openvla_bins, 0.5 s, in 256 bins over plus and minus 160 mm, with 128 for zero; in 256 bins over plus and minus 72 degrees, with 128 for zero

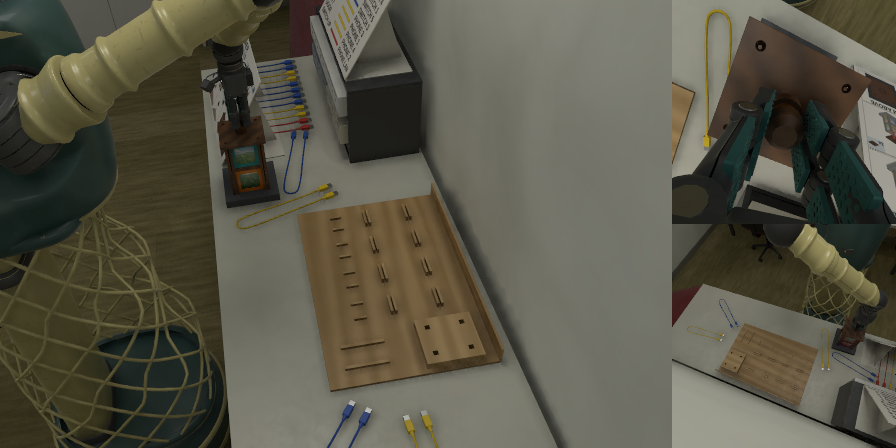R -254 -280 1748, 4 71 70, -33 -65 68, 26. Base. Camera 2068, -5 -72 -70

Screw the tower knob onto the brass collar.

127 129 127 133 200 198 40 128 128 128
